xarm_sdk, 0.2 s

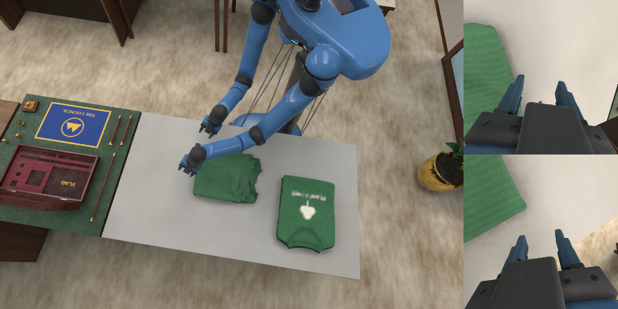R 496 41 91, 31 -14 -94, 60 -74 31, 49. L 671 197 90, 31 -14 -94, 60 -74 30, 56. Base. Camera 705 679 1396, -20 -33 -92, -90 43 4
right.set_servo_cartesian([496.0, 41.1, 91.0, 161.8, -8.0, 41.9])
right.set_gripper_position(447)
left.set_servo_cartesian([671.4, 196.9, 90.1, 162.1, -8.3, 41.6])
left.set_gripper_position(507)
base.move(0.0, 0.0, 0.0)

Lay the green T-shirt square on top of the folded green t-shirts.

right.set_servo_cartesian([506.9, 61.0, 84.0, 166.6, -6.7, 45.8])
right.set_gripper_position(508)
left.set_servo_cartesian([668.8, 225.6, 83.0, 166.4, -6.5, 46.0])
base.move(0.1, -0.2, 0.0)
